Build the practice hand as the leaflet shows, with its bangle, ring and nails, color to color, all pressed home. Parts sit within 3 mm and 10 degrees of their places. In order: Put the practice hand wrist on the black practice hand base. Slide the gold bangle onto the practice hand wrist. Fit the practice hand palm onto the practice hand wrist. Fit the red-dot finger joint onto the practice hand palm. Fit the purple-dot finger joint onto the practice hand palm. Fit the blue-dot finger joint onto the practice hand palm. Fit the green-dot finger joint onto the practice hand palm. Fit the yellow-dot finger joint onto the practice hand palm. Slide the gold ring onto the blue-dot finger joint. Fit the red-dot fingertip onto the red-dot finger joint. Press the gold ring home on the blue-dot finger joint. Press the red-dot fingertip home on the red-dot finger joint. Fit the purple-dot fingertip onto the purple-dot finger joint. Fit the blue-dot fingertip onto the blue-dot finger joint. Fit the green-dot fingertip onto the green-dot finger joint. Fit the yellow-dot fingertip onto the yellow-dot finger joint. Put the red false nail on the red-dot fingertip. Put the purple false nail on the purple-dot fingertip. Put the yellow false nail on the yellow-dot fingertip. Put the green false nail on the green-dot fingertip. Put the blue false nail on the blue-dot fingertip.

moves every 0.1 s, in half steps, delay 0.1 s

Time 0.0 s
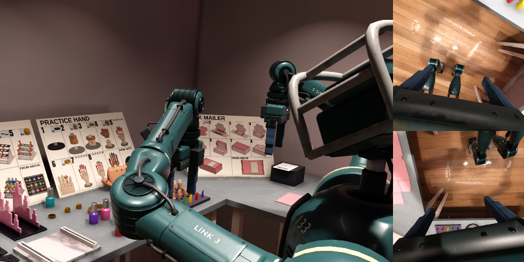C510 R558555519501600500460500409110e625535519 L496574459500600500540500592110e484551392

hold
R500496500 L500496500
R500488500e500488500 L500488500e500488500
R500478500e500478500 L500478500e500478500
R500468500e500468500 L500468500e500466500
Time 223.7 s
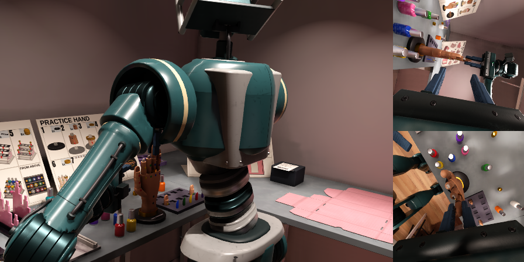C510 R470573555500600499434500575016e525502603 L456580514525500597500400500056e448569386

hold
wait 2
R498498499
R498496499
R500492500
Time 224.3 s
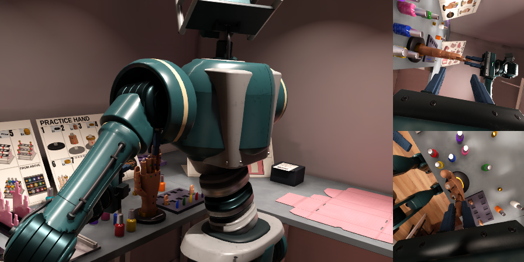C510 R470573555500600499434501575015e525502603 L456580514525500597500400500056e448569386

R500490500
R500490500
R500492500
R500498500
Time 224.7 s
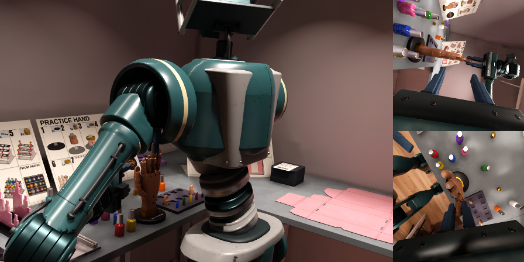C510 R469571555500600499434500575015e526501603 L456580514525500597500400500056e448569386

hold
R500506500
hold
hold
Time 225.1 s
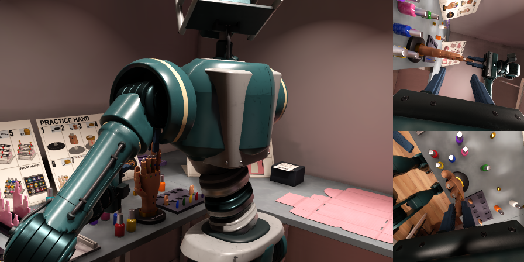C510 R469571555500600499434500575015e525501603 L456580514525500597500400500056e448569386

hold
R502502501
hold
hold
R501504498
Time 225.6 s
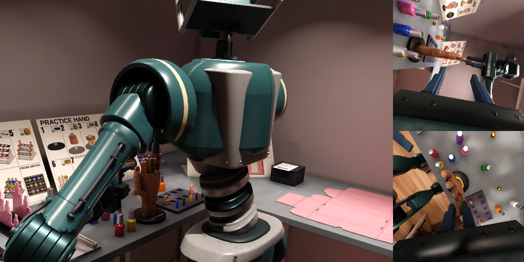C510 R470572555500600499434500575015e526502603 L456580514525500597500400500056e448569386

R501508498
R500508500
R500508500
hold
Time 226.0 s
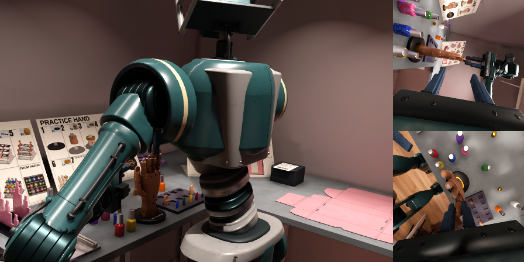C510 R470573555500600499434500575015e525502603 L456580514525500597500400500056e448569386

R500502500
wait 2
R498502499
R498502501
R499506502
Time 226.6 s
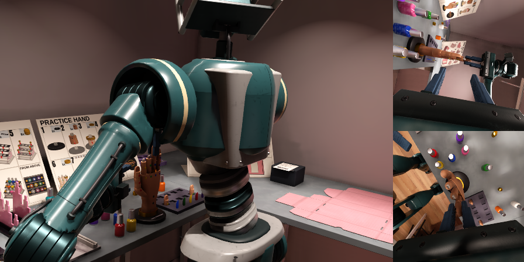C510 R470574555500600499434500575015e525503603 L456580514525500597500400500056e448569386

R499508502
R499512502
R499514502
R500516500
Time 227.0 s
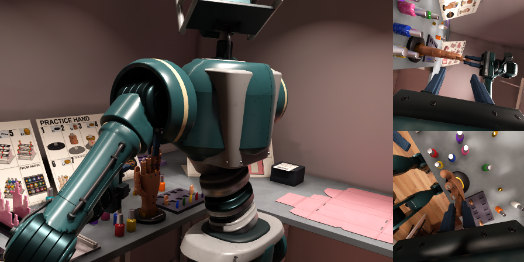C510 R470574555500600499434501575015e525503603 L456580514525500597500400500056e448569386

R500518500
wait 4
R500516500
R500514500
R500512500
R502508501
R500506500
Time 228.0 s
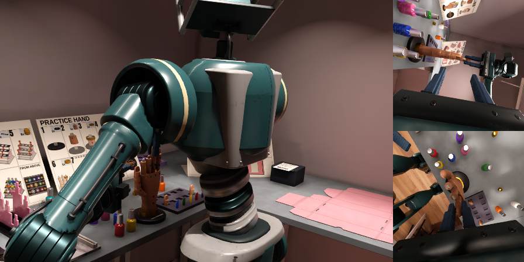C510 R470574555500600500434500575015e525503603 L456580514525500597500400500056e448569386

R500504500
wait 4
R500502500
R500500500
R500498500
hold
hold
R500498500500500500515
R500498500500500500513
hold
hold
hold
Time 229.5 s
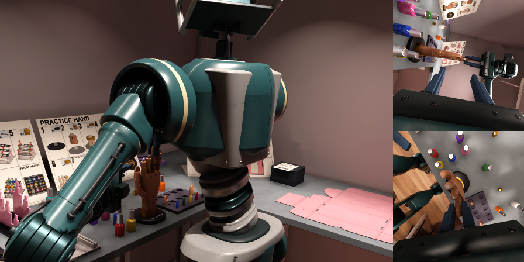C510 R470574555500600499434501575015e525503603 L456580514525500597500400500056e448569386

hold
hold
hold
hold
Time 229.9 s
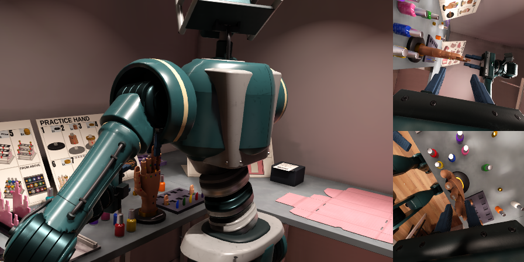C510 R470574555500600499434500575028e525503603 L456580514525500597500400500056e448569386

hold
R500494500
R500484500
R500470500
R501462502500500500505
R507460514e521478499
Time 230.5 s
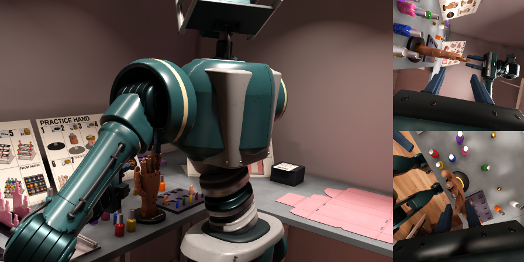C510 R470569555500600499434500575028e526500603 L456580514525500597500400500056e448569386

R511464528
R523478547500498500497
R531494562
R538506574
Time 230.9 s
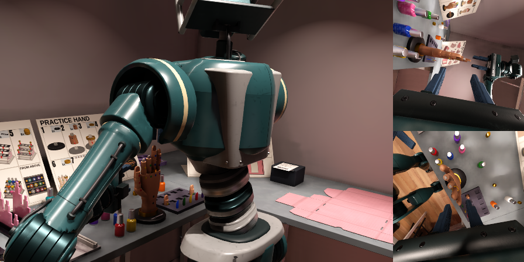C510 R473563562500600499434500575030e537500605 L456580514525500597500400500056e448569386

R542512577
R543520580500498500500
R544528578e575524499
R543540571
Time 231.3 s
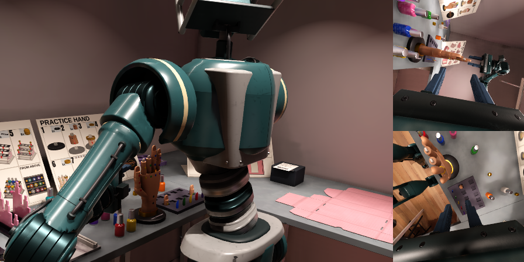C510 R482566579500600499433501574030e555506606 L456580514525500597500400500056e448569386

R541550563
R541560558
R539566556
R538568553
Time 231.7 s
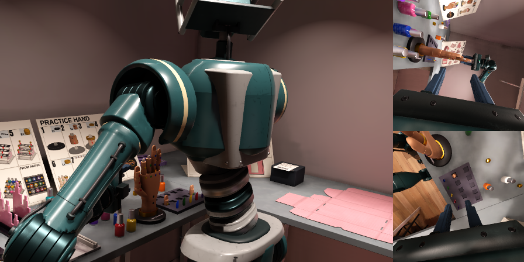C510 R491577592500600499433501574030e566513604 L456580514525500597500400500056e448569386

R534566552
R532564552
R530564549502500501500
R528564544
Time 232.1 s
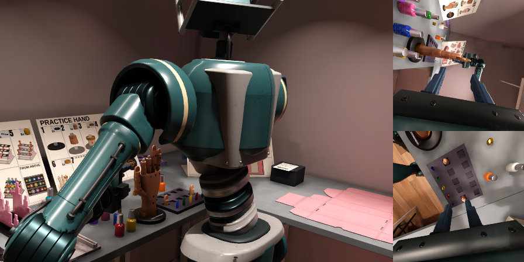C510 R499592604500600499433501574030e572518603 L456580514525500597500400500056e448569386

R521560537e502506501
R513558522
R505556512
R501546502
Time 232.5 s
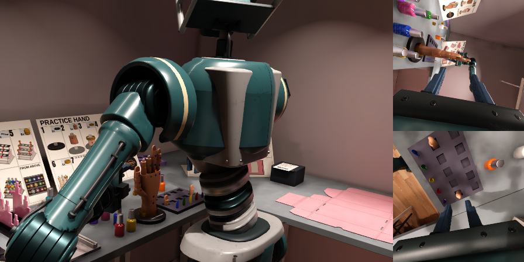C510 R503605610500600499433500574030e571519603 L456580514525500597500400500056e448569386

R499536498
R499524496
R501514498
R500506500
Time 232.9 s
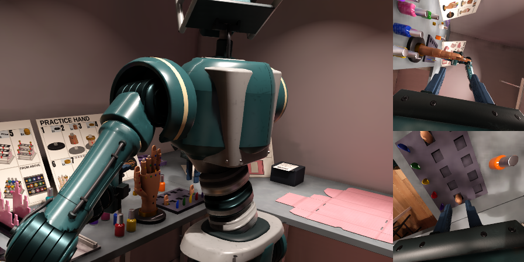C510 R503612610500600499433500574030e569521604 L456580514525500597500400500056e448569386

hold
hold
R498504499500500500503
R498510499
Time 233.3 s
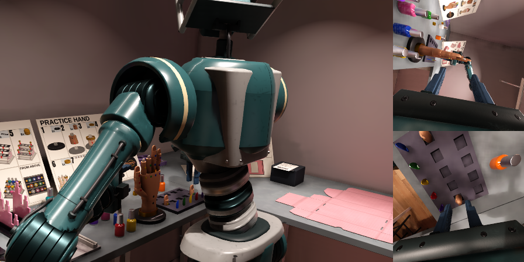C510 R502613610499600500433500574033e568521604 L456580514525500597500400500056e448569386

R498518499500500500495
R498524499
R498526501
R499528502
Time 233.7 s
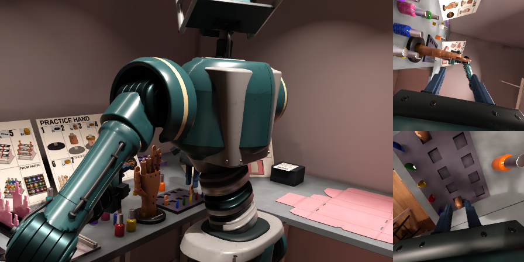C510 R502617610499600500433500574028e567522604 L456580514525500597500400500056e448569386

R499526502
R499522502
R500518500
R500512500
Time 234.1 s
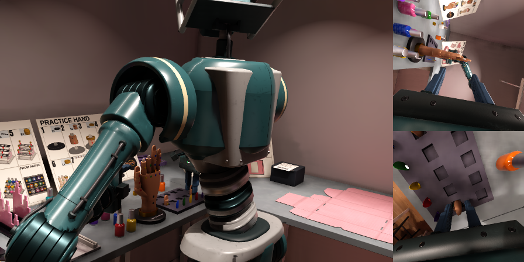C510 R502622610499600499433500574028e564524605 L456580514525500597500400500056e448569386

hold
hold
hold
R500500500500500500480
Re498494501
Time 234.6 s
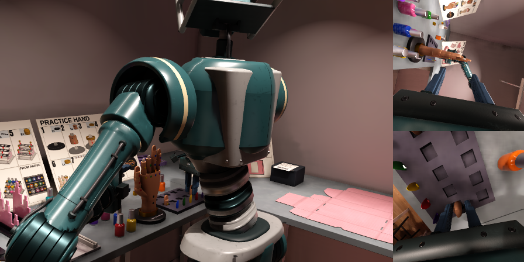C510 R502623610499600500433500574024e563524605 L456580514525500597500400500056e448569386

hold
hold
hold
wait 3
R502496501
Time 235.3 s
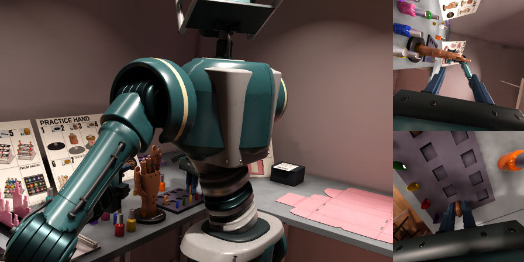C510 R502623610499600500433500574016e563523605 L456580514525500597500400500056e448569386

R502492501
R500482500
R501472498
R499456498
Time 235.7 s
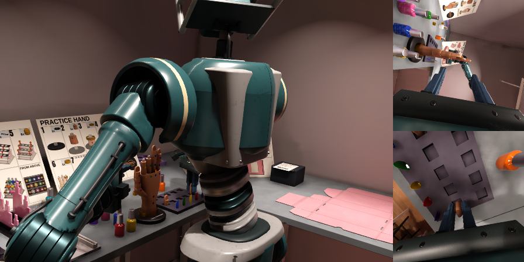C510 R502620610499600500433500574016e564523605 L456580514525500597500400500056e448569386

R495442495
R492434490
R490430485
R484428475
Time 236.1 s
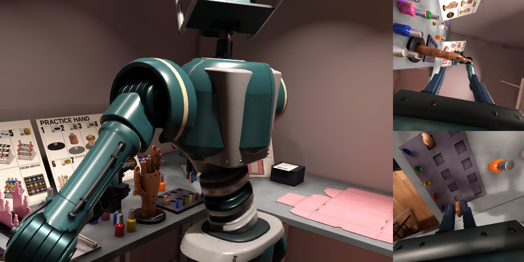C510 R501606608499600500433500574016e570519603 L456580514525500597500400500056e448569386

R476428465
R471428453e485478502
R467426444
R461426442
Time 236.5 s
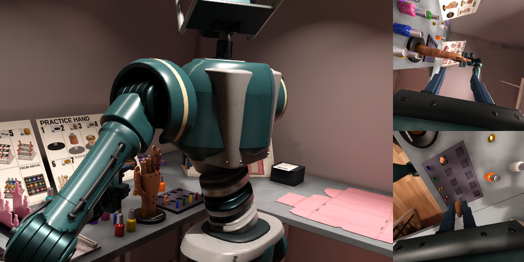C510 R495590598499600500433500574016e568515604 L456580514525500597500400500056e448570386

R459430442498502499500
R459430442
R460428440
R460432440
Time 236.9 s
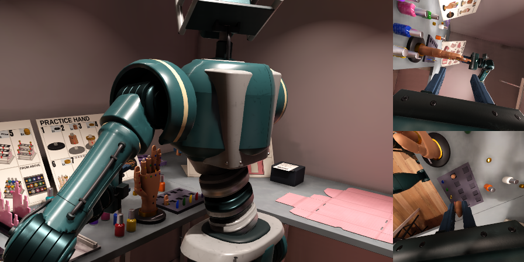C510 R486575586499600499433500575016e559510606 L456580514525500597500400500056e448569386

R462440440500502500500
R462448438e438460498
R460456432e431458494
R459468427
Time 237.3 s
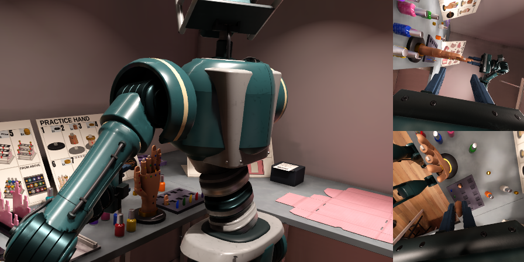C510 R478563572499600500434500575016e545501605 L456580514525500597500400500056e448569386

R460478423
R462484426
R464492433
R471502445
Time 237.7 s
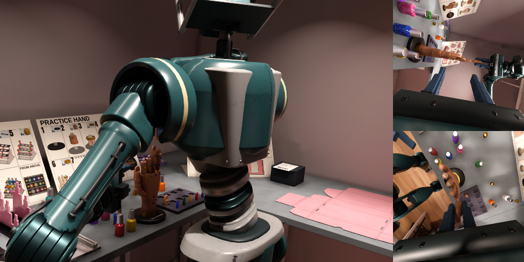C510 R470559557500600500434500575016e529496602 L456580514525500597500400500056e448569386

R478512459e455492484
R488520474
R495524486
R498528493
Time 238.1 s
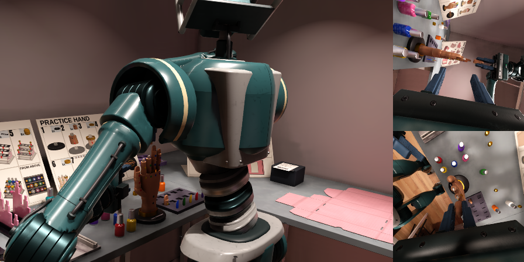C510 R466563550500600500434500575016e522496600 L456580514525500597500400500056e448569386

R499526498
R501524498
R502522499
R500516500
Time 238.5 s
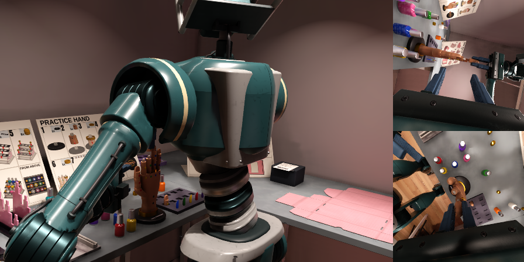C510 R466568550499600499434500575016e520499600 L456580514525500597500400500056e448569386

R499510502
hold
hold
hold
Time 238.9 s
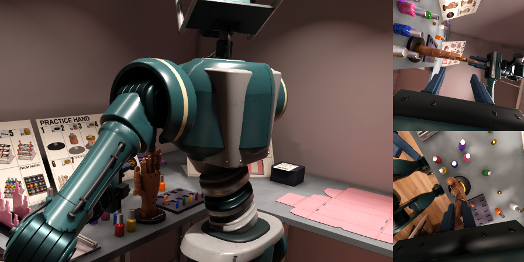C510 R466570550499600499434500575016e520499601 L456580514525500597500400500056e448569386

R500500500
R500502500
R499504502
R499504502
R500504500
hold
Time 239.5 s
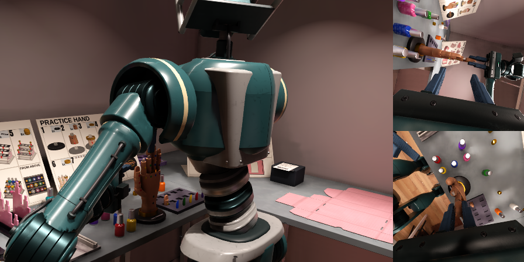C510 R466570550499600499434500575016e520500601 L456580514525500597500400500056e448569386

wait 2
R502500501
hold
R500502500
R500504500
R500506500
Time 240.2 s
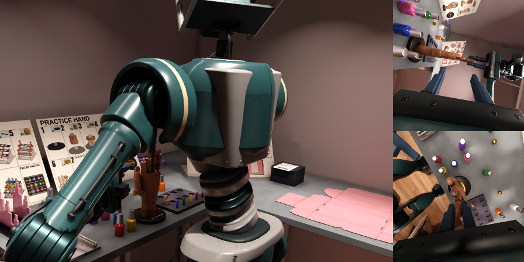C510 R466571550499600499434500575016e520500601 L456580514525500597500400500056e448569386

R500508500
R500506500
R500504500
hold
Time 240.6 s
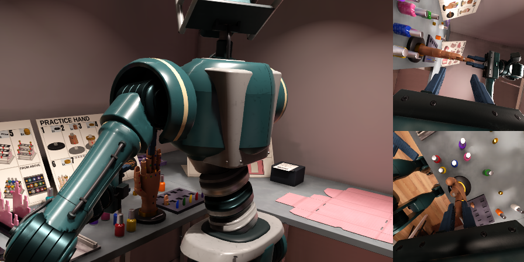C510 R467572550499600499434500575016e520501601 L456580514525500597500400500056e448569386

R500502500
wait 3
R500502500
R500506500
R500508500
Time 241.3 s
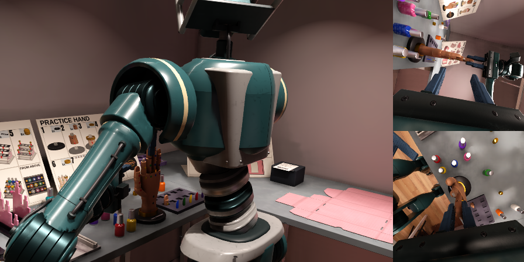C510 R467573550499600499434500575016e520501601 L456580514525500597500400500056e448569386

R500508500
R500512500
R500514500
R500516500
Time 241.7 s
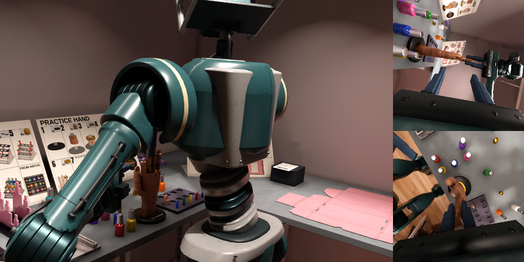C510 R467573550500600500434500575016e519501601 L456580514525500597500400500056e448569386

hold
R500518500
R499518502
hold
R501516502
R501514502
R499512502
R499508502
R499506502
R500506500
R500504500
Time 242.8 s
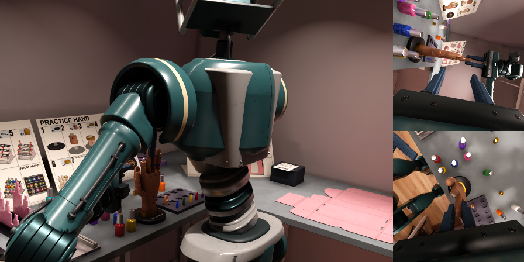C510 R467573550499600499434500575016e520502601 L456580514525500597500400500056e448569386

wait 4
R500502500
R500500500
R500498500
hold
hold
R500498500500500500515
R500498500500500500512
hold
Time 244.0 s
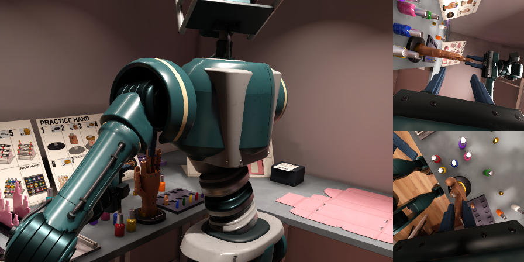C510 R467573550499600499434500575026e520501601 L456580514525500597500400500056e448569386

hold
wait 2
R500494500
R501486498
R501472498e503480497
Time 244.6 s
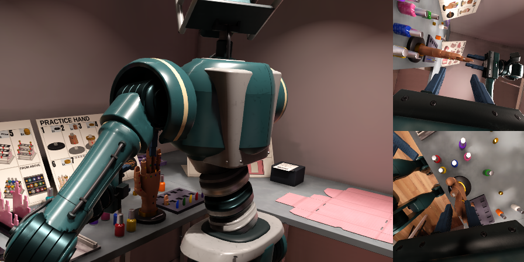C510 R467572550499600499434500575028e520501601 L456580514525500597500400500056e448569386

R502464501e507476496
R502460509
R505464520500500500505
R513474538
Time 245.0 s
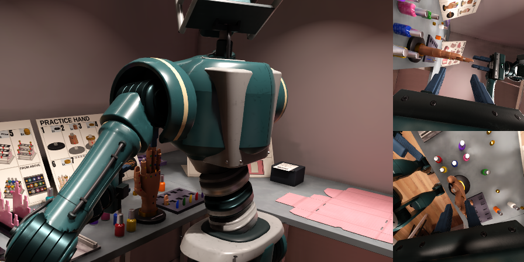C510 R467564552499600499434500575031e523497601 L456580514525500597500400500056e448569386

R519490555500498500500
R523506570500498500497
R526518575500498500500
R528532574501498498500
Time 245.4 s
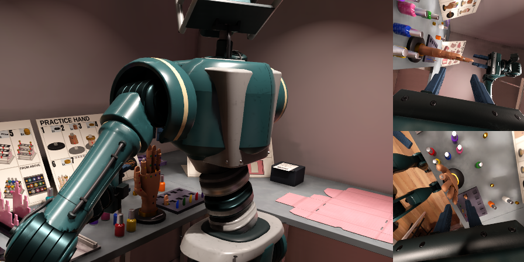C510 R472564566499600499433500574030e536500605 L456580514525500597500400500056e448569386

R529546563
R528562551e546528508
R529574541e538530506
R524580527e523534506
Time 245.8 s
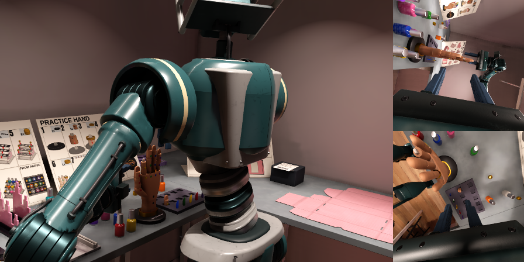C510 R478576577500600499433501574030e546507606 L456580514525500597500400500056e448569386

R517582515e509532504
R509586506e493530502
R502584501
R501574498
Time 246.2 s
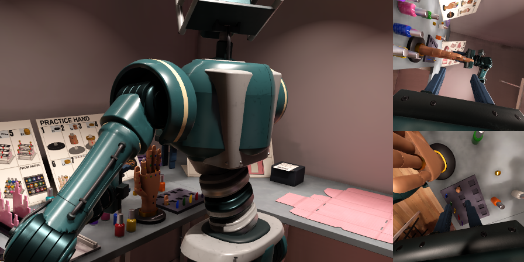C510 R480595579500600499433501574030e545514607 L456580514525500597500400500056e447570386

R500566500
R500560500
R500552500
R501542498
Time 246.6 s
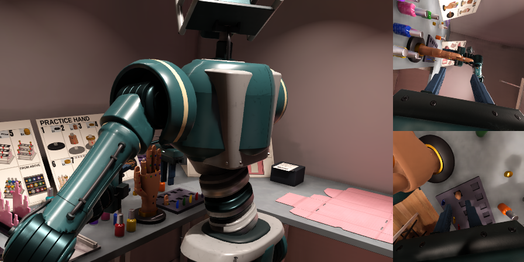C510 R481608579500600499433501574030e542520607 L456580514525500597500400500056e447569386

R501532498
R501522498
R498514499
hold
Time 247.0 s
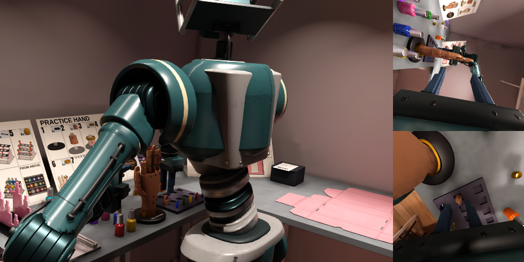C510 R480613579500600499433500574030e540522607 L456580514525500597500400500056e448570386

hold
hold
R500504500500500500503
R500508500
R502516501500500500496
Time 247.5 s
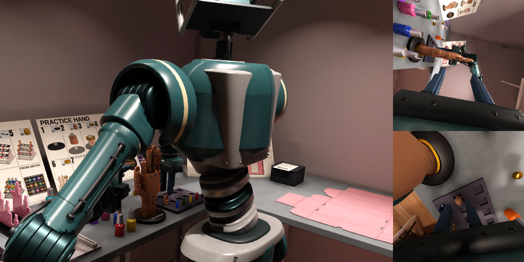C510 R480614579500600499433500574033e540523607 L456580514525500597500400500056e448570386

R501520502
R499524502e490504499
R500526500
R500526500
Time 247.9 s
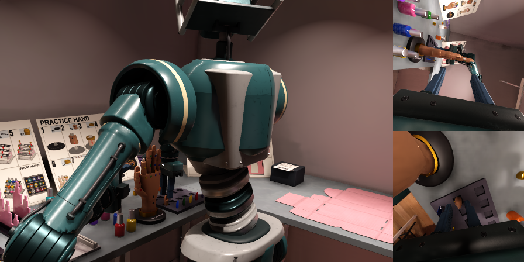C510 R480618579500600499433500574028e538524607 L456580514525500597500400500056e447570386

R502524501
R499516502
R500510500
hold
